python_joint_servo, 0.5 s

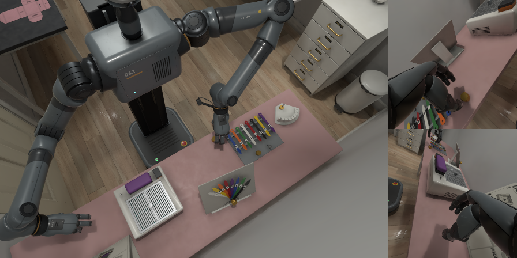R joints -10 42 33 105 81 -99 -62, 391 -496 116, 1 0 -100, 56 83 1, 52, tips 17 12 124, 27 81 125, 6 81 125, -13 40 66. L joints 81 88 -108 140 -151 42 -102, 372 166 84, 0 0 -100, -93 37 0, 50, tips 17 -14 123, 27 -80 125, 6 -80 125, -13 -40 67. Torso joints 686. Base. Camera 612 -144 1043, -31 23 -92, 54 84 3
right.servo_j([-0.177, 0.724, 0.584, 1.836, 1.405, -1.730, -1.090])
right.gripper.move(0.052)
right.move_thumb(0.017, 0.012, 0.124)
right.move_index(0.027, 0.081, 0.125)
right.move_middle(0.006, 0.081, 0.125)
right.move_ring(-0.013, 0.040, 0.066)
left.servo_j([1.406, 1.536, -1.885, 2.451, -2.634, 0.728, -1.780])
left.gripper.move(0.050)
left.move_thumb(0.017, -0.014, 0.123)
left.move_index(0.027, -0.080, 0.125)
left.move_middle(0.006, -0.080, 0.125)
left.move_ring(-0.013, -0.040, 0.067)
torso.move(0.686)
base.move(0.000, 0.000, 0.000)

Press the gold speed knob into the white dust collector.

right.servo_j([-0.177, 0.723, 0.582, 1.835, 1.404, -1.729, -1.091])
right.move_index(0.026, 0.081, 0.125)
left.servo_j([1.356, 1.492, -1.877, 2.424, -2.697, 0.735, -1.738])
left.gripper.move(0.038)
left.move_thumb(0.017, -0.025, 0.122)
left.move_index(0.027, -0.075, 0.124)
left.move_middle(0.006, -0.075, 0.124)
left.move_ring(-0.013, -0.040, 0.065)
